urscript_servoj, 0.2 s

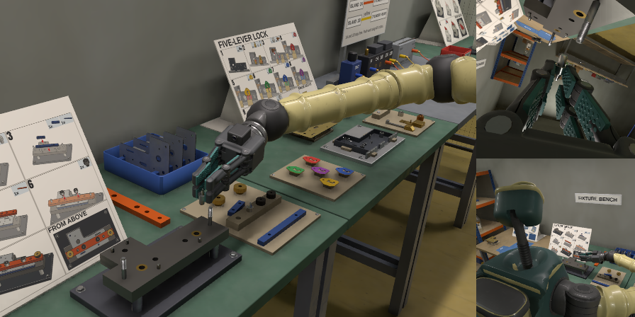R joints 72 48 94 112 148 31 -85, 658 48 162, -5 98 -21, -99 -8 -12, 13. Torso joints 629. Camera 186 718 594, 47 -77 -42, -84 -54 5
servoj([1.2483, 0.8463, 1.6400, 1.9463, 2.5918, 0.5341, -1.4832])
rq_move(225)
set_torso([0.629])

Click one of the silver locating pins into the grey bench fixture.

servoj([1.0887, 0.8390, 1.7656, 1.9593, 2.5961, 0.4531, -1.4590])
rq_move(255)
